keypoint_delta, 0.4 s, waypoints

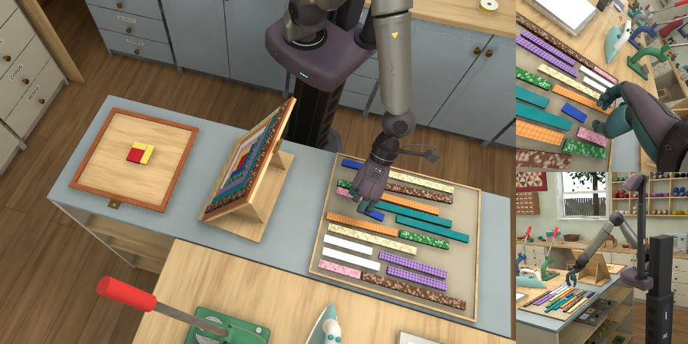R 298 930 391, 0 100 1, -41 1 -91, 28, tips 15 25 124, 23 68 125, 7 68 126, -10 40 66, -22 39 59. Base. Camera 1894, 1 89 45, 100 -1 0

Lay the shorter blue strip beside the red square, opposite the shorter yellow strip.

R521529498498500494501499503t500500500i500499500r500500500l500500500 B500500500
